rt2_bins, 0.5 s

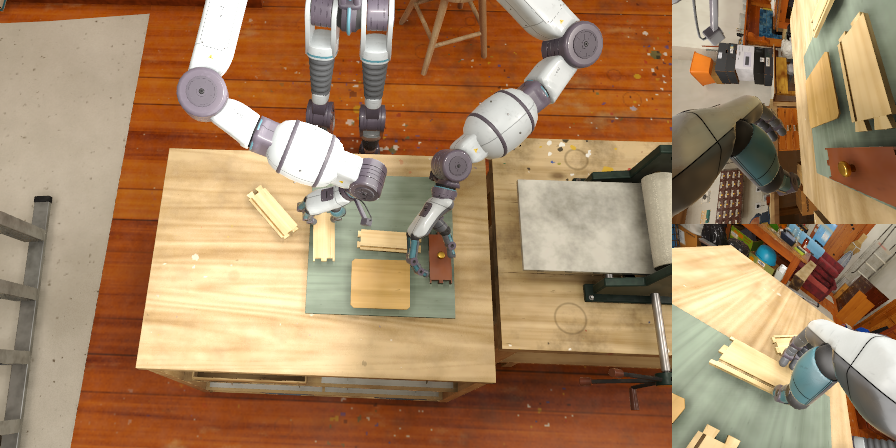R 601 -7 59, -1 0 -100, 7 -100 0, 38, tips 21 32 153, 30 88 155, 6 93 154. L 716 301 127, 67 41 -61, -60 79 -13, 75, tips 22 -10 153, 30 -106 155, 6 -106 154. Base. Camera 1197 115 1636, -34 -5 -94, -11 99 -2

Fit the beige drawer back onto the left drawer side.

0 128 127 138 131 130 126 204 129 132 127 128 125 127 128 126 127 128 128 128 128 128 128 94 128 128 128 128 128 128 128 128 128 128 128 128
